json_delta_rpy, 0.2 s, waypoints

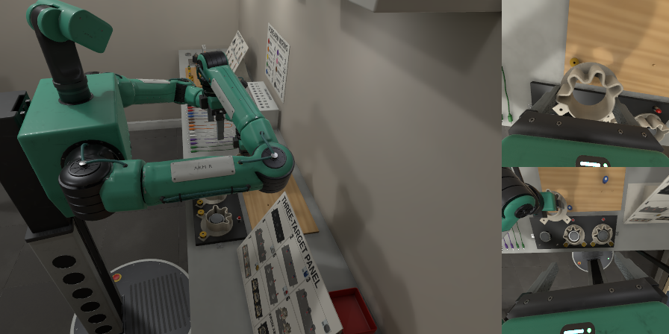R 423 31 368, 0 0 -100, 0 -100 0, 110. L 569 157 101, -1 0 -100, -16 -99 0, 96. Base. Camera 215 -825 900, 29 73 -62, 94 -34 3

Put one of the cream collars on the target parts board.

{"right": {"position": {"x": -0.1, "y": -0.2, "z": -0.3}, "rotation": {"roll": 0.1, "pitch": 0.0, "yaw": 0.0}}, "left": {"position": {"x": 37.5, "y": -32.5, "z": -0.9}, "rotation": {"roll": -0.1, "pitch": -0.4, "yaw": 0.0}, "grip": 0.79}}
